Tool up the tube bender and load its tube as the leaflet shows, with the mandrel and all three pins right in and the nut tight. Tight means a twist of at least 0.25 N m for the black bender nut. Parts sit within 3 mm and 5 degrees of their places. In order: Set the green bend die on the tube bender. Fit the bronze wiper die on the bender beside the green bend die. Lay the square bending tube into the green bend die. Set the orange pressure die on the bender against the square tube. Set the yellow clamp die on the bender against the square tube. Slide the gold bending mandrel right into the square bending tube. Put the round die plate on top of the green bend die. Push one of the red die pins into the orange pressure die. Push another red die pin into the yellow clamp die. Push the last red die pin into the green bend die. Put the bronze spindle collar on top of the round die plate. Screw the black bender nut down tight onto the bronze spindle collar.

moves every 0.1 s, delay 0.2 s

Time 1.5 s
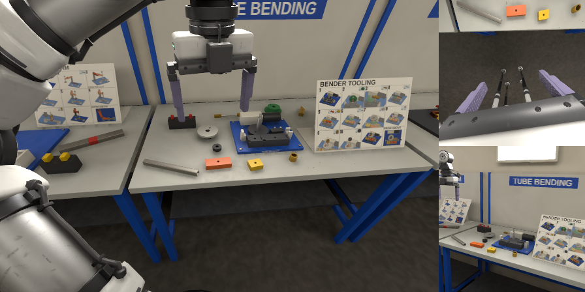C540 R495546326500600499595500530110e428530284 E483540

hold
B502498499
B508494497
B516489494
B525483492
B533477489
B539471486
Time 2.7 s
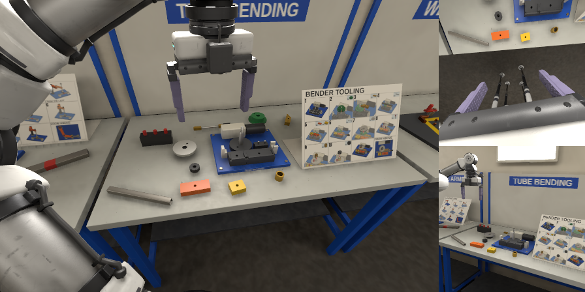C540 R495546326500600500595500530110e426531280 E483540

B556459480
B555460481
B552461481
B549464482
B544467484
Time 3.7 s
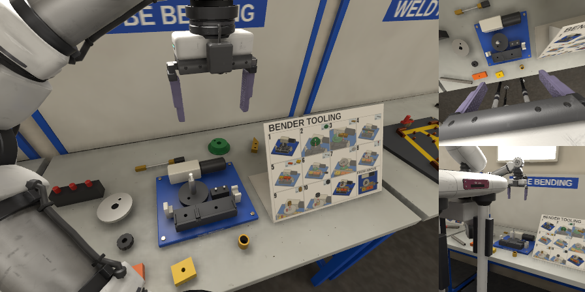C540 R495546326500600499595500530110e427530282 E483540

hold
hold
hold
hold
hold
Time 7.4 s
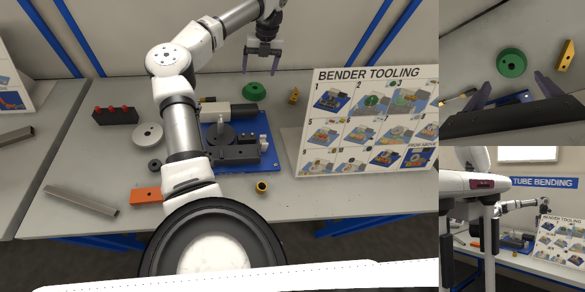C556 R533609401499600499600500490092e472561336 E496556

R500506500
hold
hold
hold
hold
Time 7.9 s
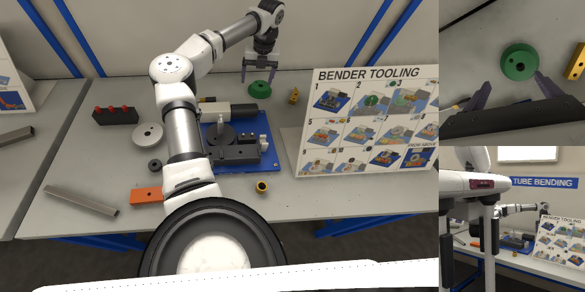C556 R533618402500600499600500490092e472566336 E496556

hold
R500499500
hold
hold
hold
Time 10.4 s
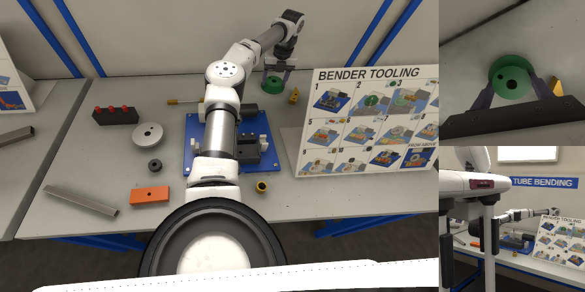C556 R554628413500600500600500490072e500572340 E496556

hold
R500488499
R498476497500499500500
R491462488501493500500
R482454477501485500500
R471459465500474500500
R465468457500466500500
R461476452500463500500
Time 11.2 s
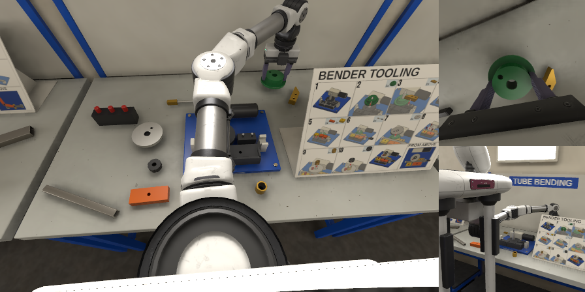C556 R550617407500600501600500501072e491565339 E496556

R461477450500463499500
R460477450500463499500
R460477450499464500500
R461478450499464500500
R461478450500463500500
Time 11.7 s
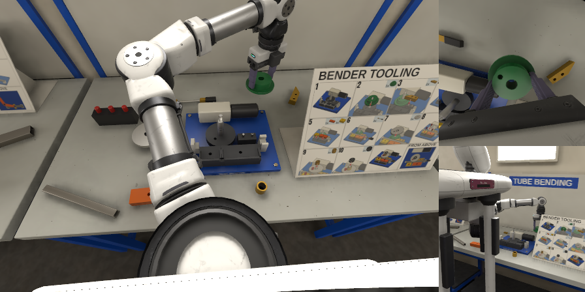C556 R531605383500600501579499561072e458556329 E496556

R461478450500463500500
R461478451500464499500
R462479452500464499500
R464482454500465500500
R473494465500474500500
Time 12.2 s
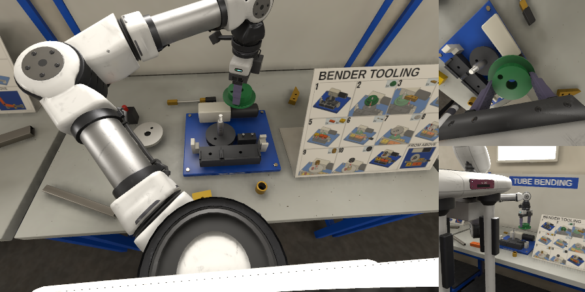C556 R510595356500600500525500597072e434547309 E496556

R483505478500485500500
R492506491499493500500
hold
hold
hold
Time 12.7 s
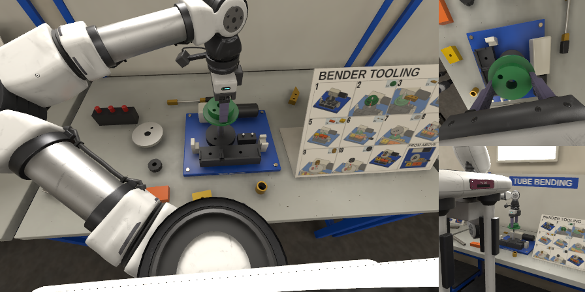C556 R498594341500600500486500599072e423543292 E496556

R501503500
R501510501
R501515501
R500516500
R500515499501500500500
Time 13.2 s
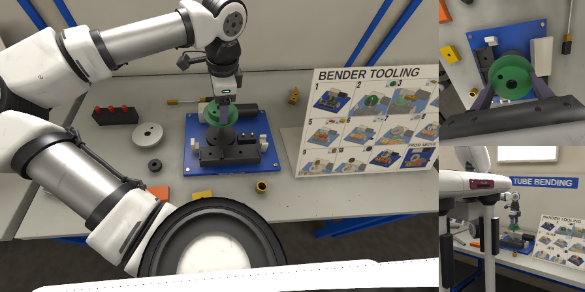C556 R498597341499600499485500599072e423545293 E496556

R500513499
R500517500
R500523500
R500524500
R500521499
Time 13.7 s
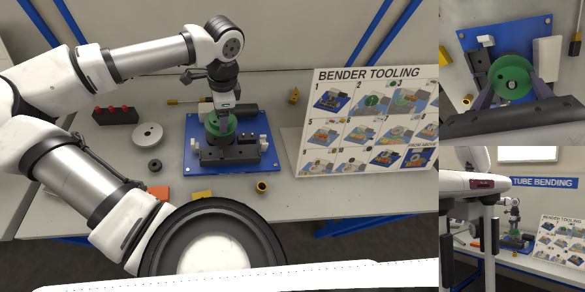C556 R498607341500600500485500599072e422549294 E496556

R500515499
R500509499
R500502500
hold
hold
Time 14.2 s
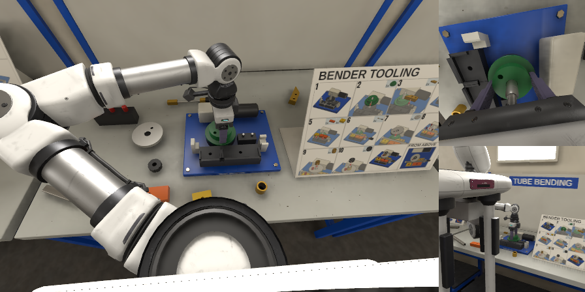C556 R498619341500600500485500599072e421554295 E496556

R500501500500500500513
hold
hold
hold
hold
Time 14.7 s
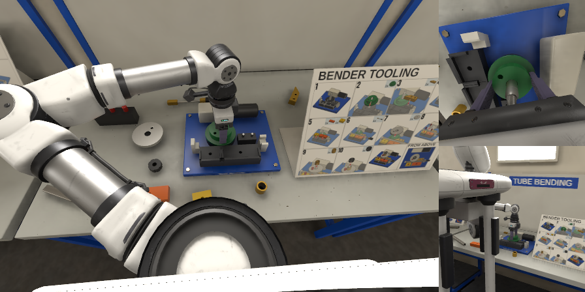C556 R498619341500600499485501599074e421554296 E496556

hold
R500493500
R500480500
R505466503
R513456508
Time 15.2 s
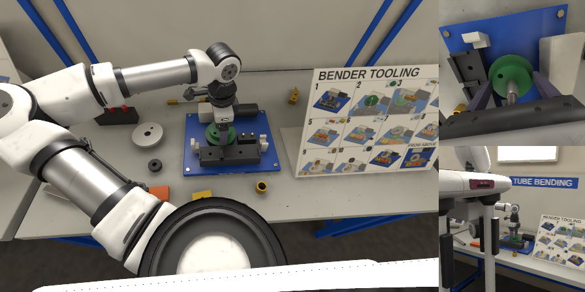C556 R498617341500600500485500599085e421554295 E496556

R522457514500508500463
R527467518500523500500
R533478523500535500500
R539486527500541500500
R544490530500544500500
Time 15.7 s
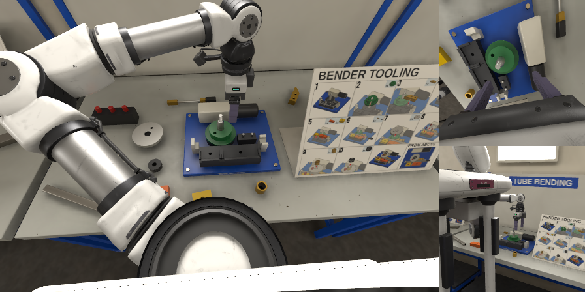C556 R508598348500600500507500600078e428546302 E496556

R548493532500545500500
R551494534501544500500
R551495535501544500500
R549497533501545500500
R546500531501545500500
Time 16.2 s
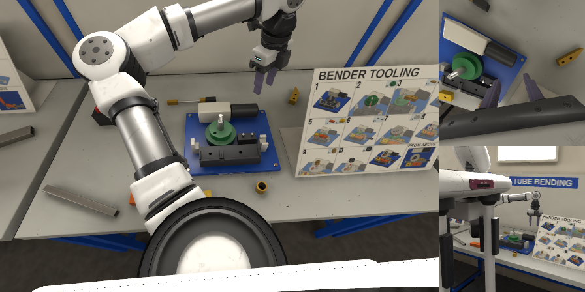C556 R533593365500600500577500564048e450550323 E496556

R543504529501544500500
R539507527500544500500
R535511525500543500500
R532515523501541500500
R529520520501531500500
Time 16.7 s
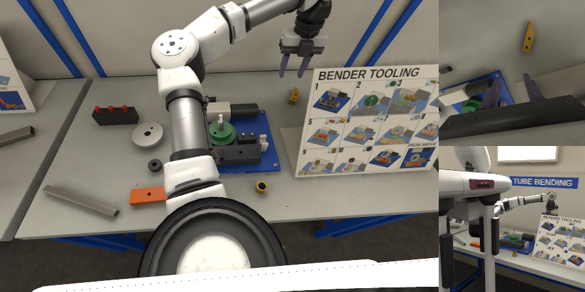C556 R555594380500600499599500488048e477554335 E496556

R526527519501515500500
R522534516
R516539512
R510538508
R505534505
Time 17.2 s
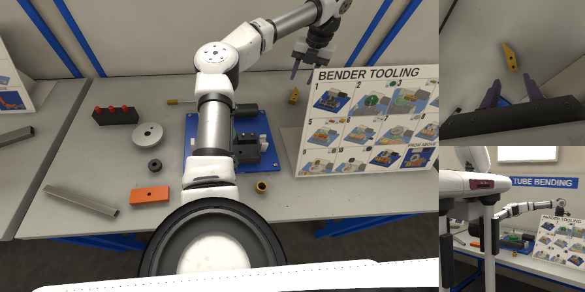C556 R570608390500600499589500453048e496561339 E496556

R502523502
R500511501
hold
hold
hold
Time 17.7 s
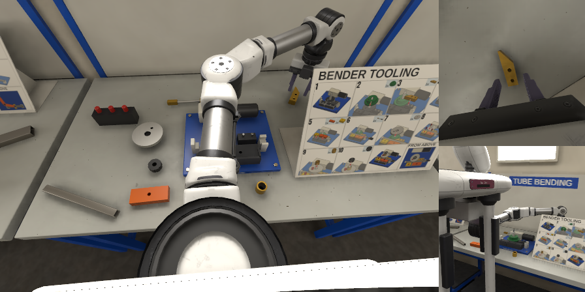C556 R572621391500600499589500454048e498568340 E496556

R499509500
R498519501501501500500
R498524501
R499521500
R500513499
hold
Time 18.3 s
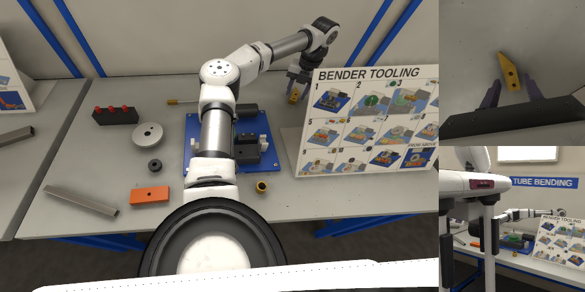C556 R571627392500600500588500453048e497571340 E496556

hold
R500500500500500500464
hold
hold
hold
hold
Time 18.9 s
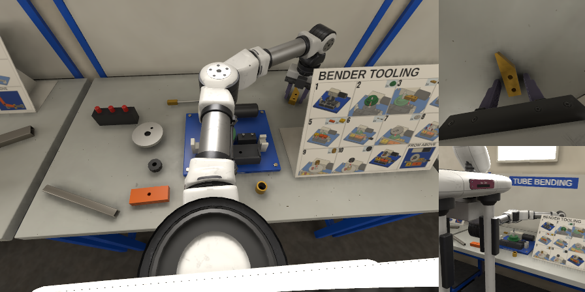C556 R571630391500600500588500453047e497573340 E496556

hold
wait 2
R500489500
R499478500
R497463500
R491454499500497499500
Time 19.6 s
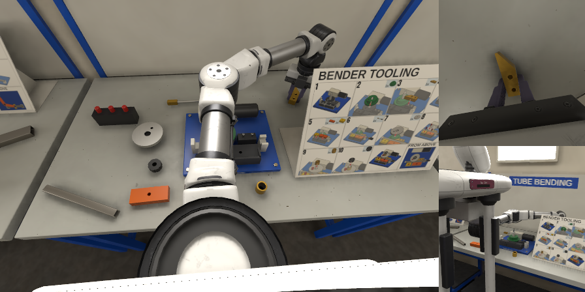C556 R571629391500600500588500453026e497572340 E496556

R479454497500486499500
R465463495500473500500
R454479490500464500500
R448492484500461500500
R450499478499460500500
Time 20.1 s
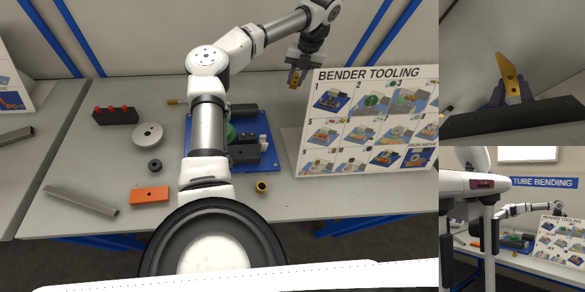C556 R562609390501600501596500472026e489562339 E496556

R455499472499459500500
R459499466500458500500e449499481
R460499461500457500500e449498477
R463500459499457499500
R468500457499457500500
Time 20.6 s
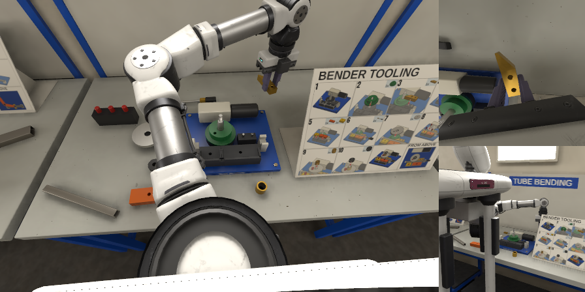C556 R538607378500600501590500544026e461560331 E496556

R474500453500459500500
R479499449500460500500
R486500447500460499500
R493503449499461499500
R497510462499473500500
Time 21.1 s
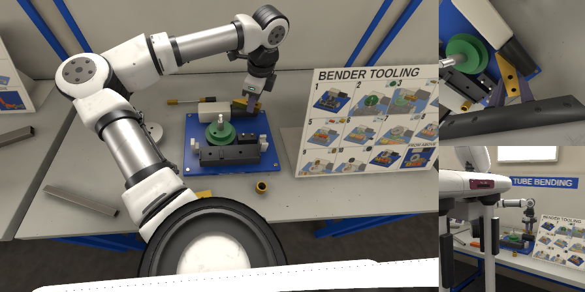C556 R522607354500600501535499594026e440555317 E496556

R499515478499486500500
R500511491
R500504497
R500500499500500500500
hold
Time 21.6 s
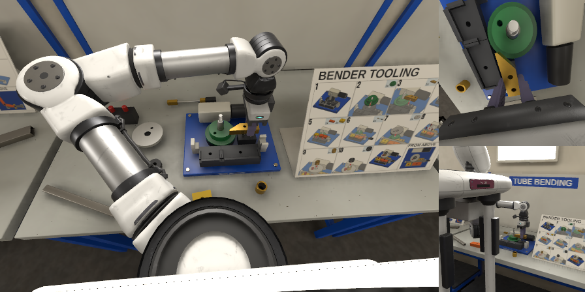C556 R520612337500600500494500600026e433553311 E496556

hold
R501504500
R501509500
R500510500
R500508500
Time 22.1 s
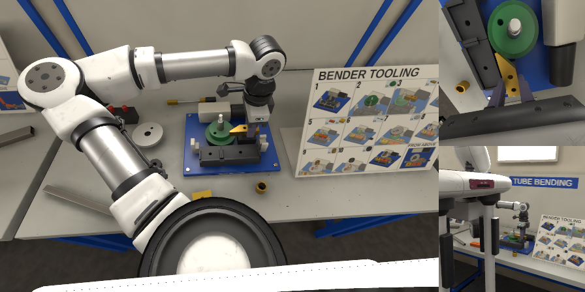C556 R520613337500600500494500600026e433554311 E496556

R500507500
R500506500
R500506500
R500506500
R500504500
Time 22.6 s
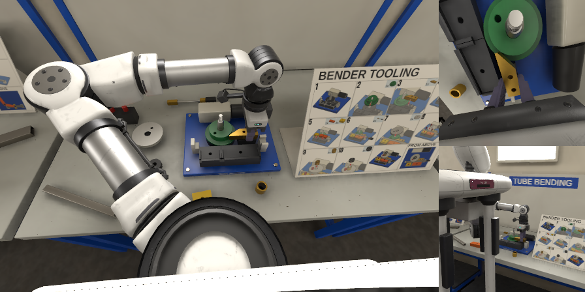C556 R520618337500600500494500600026e433556312 E496556

hold
hold
R500502500500499500510
hold
R500502500500500500500
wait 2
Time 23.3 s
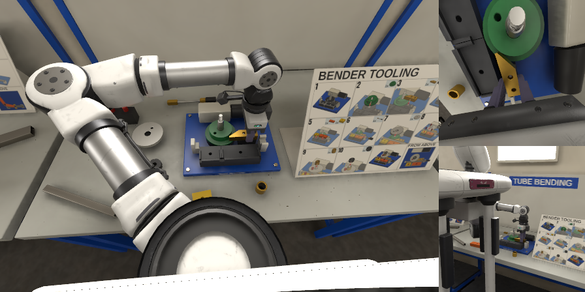C556 R520619337500600500493500600029e433556312 E496556

hold
R500493500
R499480500
R490471495
R473471487
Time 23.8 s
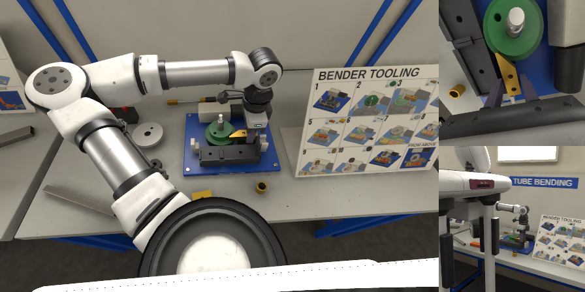C556 R520617337500600500494500600036e433556312 E496556

R458478480
R449489476
R444497477
R441500480
R439500487
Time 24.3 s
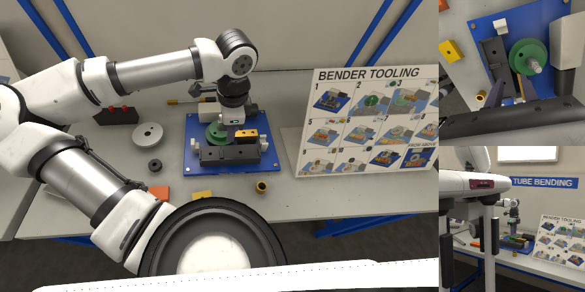C556 R501606328501600500494500600036e421553295 E496556

R438499494
R438499503e488506448
R439500511499500501500e494495457
R440501515
R443501517
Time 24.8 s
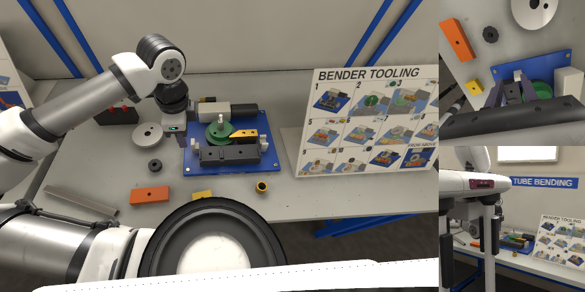C556 R470606325501600500494500600036e408561263 E496556

R453506515
R469514510
R485516506
R495509503
hold
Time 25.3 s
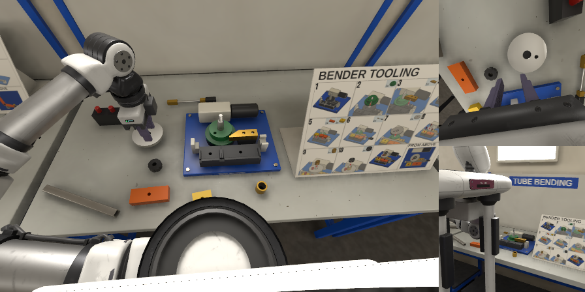C556 R447609332501600500494500600036e406564253 E496556

hold
B499501500
B493504500
B481510500
B468517499
B457523499
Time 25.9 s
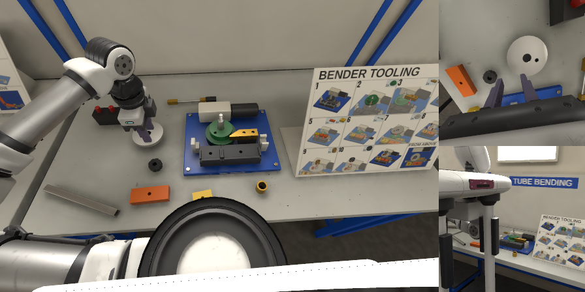C556 R446611332500600500494500600036e406565252 E496556

B450527499
B447529499
B448528499
B453526499
B461521499
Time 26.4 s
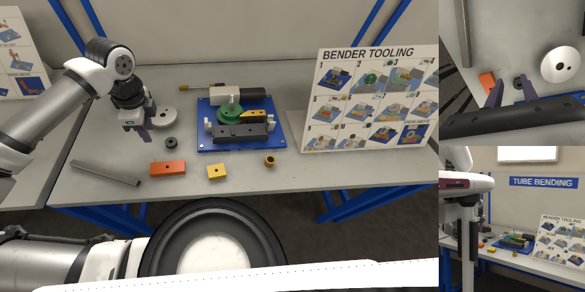C556 R446611332500600500494500600036e406565253 E496556

B473515499
B486507499
hold
hold
hold
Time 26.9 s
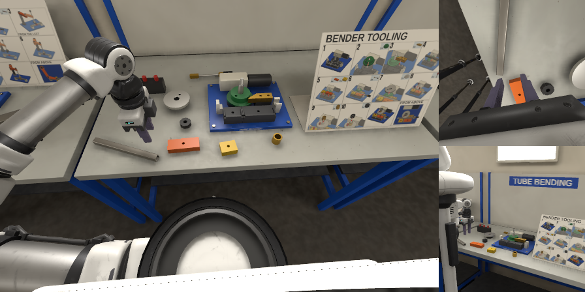C556 R446611333500600500494500600036e406565253 E496556

hold
hold
hold
R488501501500503500506
R474503502500506500500
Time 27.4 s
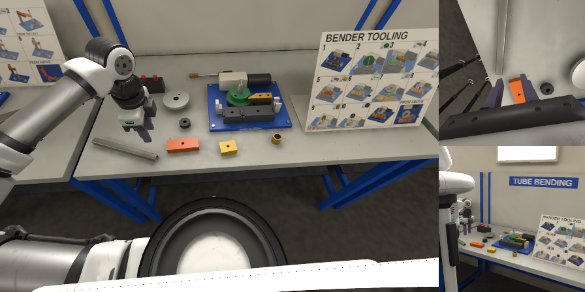C556 R446611332500600500494500600036e406565253 E496556

R459505503500509500500
R449506504500511500500
R443506504500513500500
R442507504500513501500
R444508504500513501500
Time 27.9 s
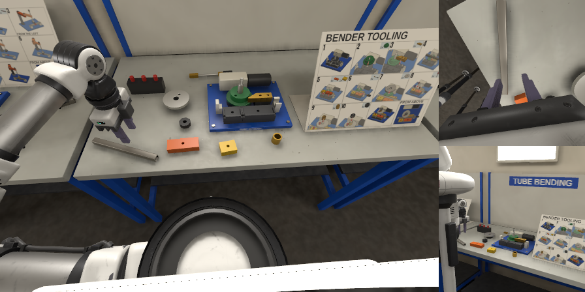C556 R427613334501600500508500600042e406568248 E496556

R449510504500513501500
R464514503500509500500
R480517502
R492512501500501501500
hold
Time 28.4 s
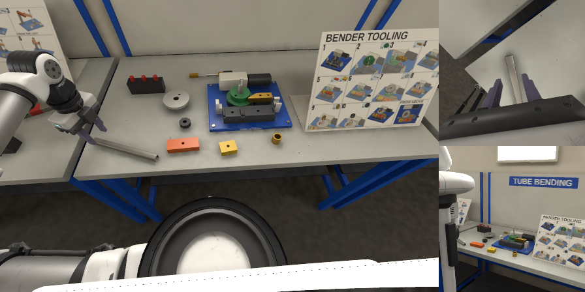C556 R403618336501600500528500596042e406571247 E496556

R500500500
hold
hold
hold
R501500501
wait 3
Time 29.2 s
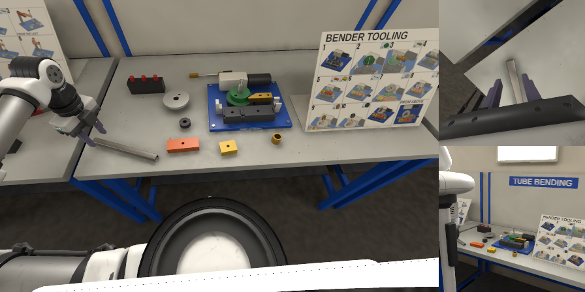C556 R402621336500600500528500596042e406573247 E496556

R500510502
R501520504
R501524503500501500500
R500521501
R500513500
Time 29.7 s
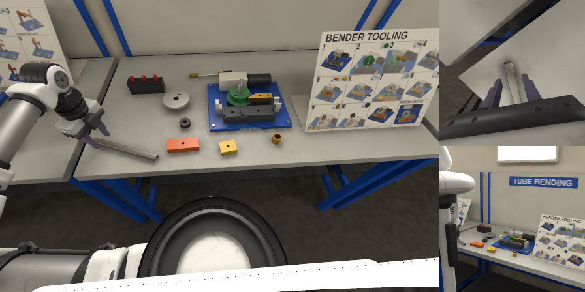C556 R402626337500600500528500596042e405575248 E496556

hold
R500500500
R500500500500500500466
hold
hold
hold
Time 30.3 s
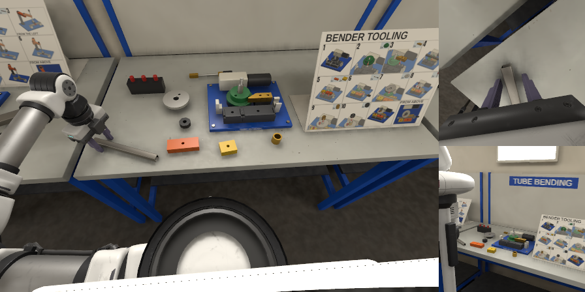C556 R402631337500600500529500596042e405578248 E496556

hold
hold
hold
hold
R500488500
R504476501
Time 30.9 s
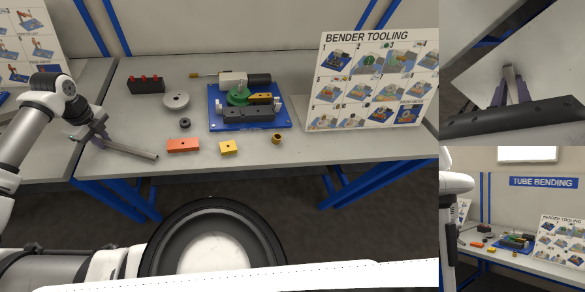C556 R402631337500600500529500596020e405578248 E496556

R518467506500498500500
R534467512500496499500
R549474517500495499500e501490523
R558485519499494499500
R563492521499494499500
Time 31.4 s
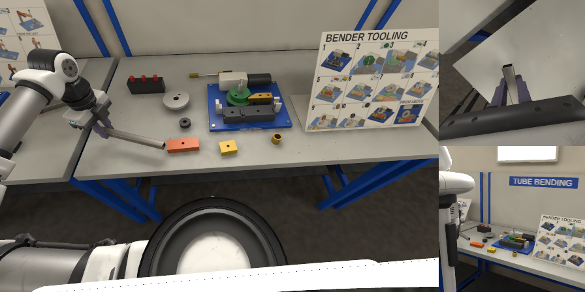C556 R412617341500600501525500597020e406571250 E496556

R563493521500494499500
R563492521500494499500
R563492521500495499500
R563493521500495499500
R563493521500494499500
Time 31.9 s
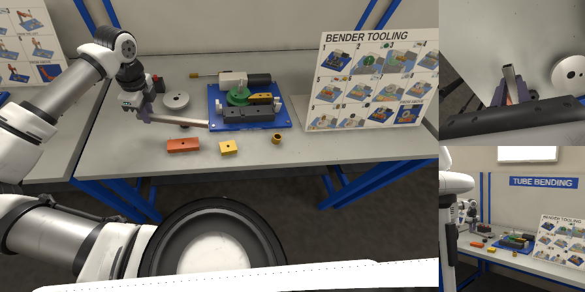C556 R445613352499600499514501599020e408567268 E496556

R563493521500494499500
R563493521500494499500
R563493521501494499500
R563492521501494499500
R562493520500494499500
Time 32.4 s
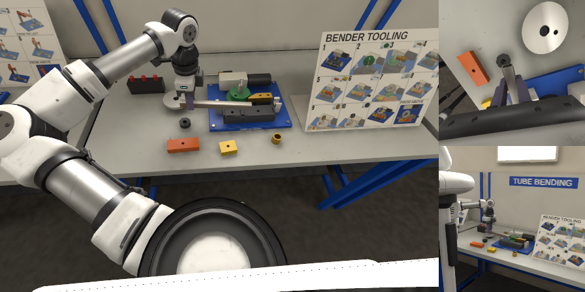C556 R478610363499600499503501600020e418561293 E496556

R558496519500495499500
R543505514501496499500
R526512508
R510510504
R503504501500500498500
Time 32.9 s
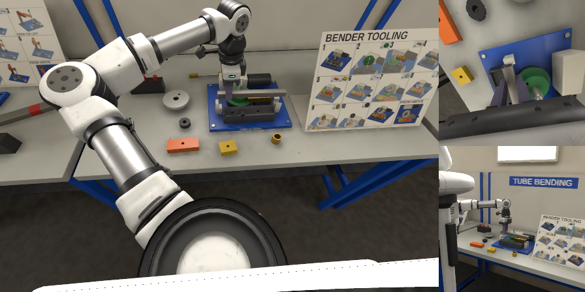C556 R505609372499600499493501600020e436558315 E496556

hold
hold
R499503499
R499507499500500499500
R499508499
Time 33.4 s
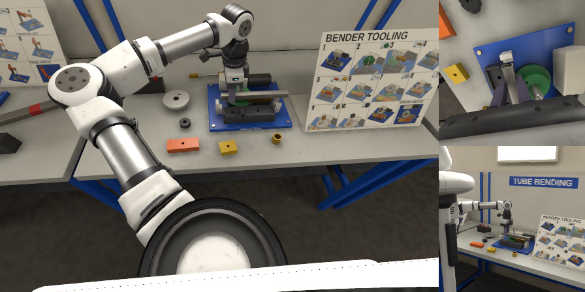C556 R507612372500600500493501600020e437559316 E496556

R500506500
R500506500500500499500
R500506500
R500507500
R500507500
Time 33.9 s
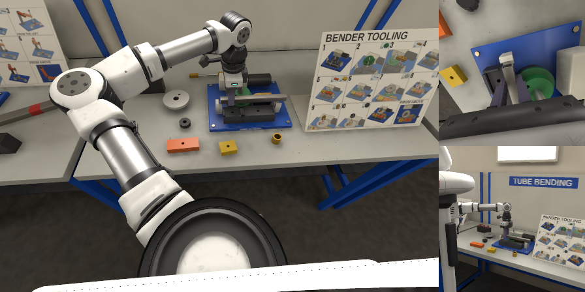C556 R507616372501600499493501600020e436561316 E496556

R498505500
R497503500
R497503500
R498503500e498505499
Re499505500
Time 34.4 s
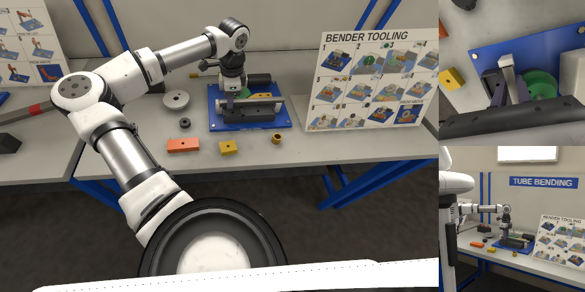C556 R506619372501600499493501600020e436563316 E496556

hold
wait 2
R499501500500500500510
R499501500500500500506
hold
hold
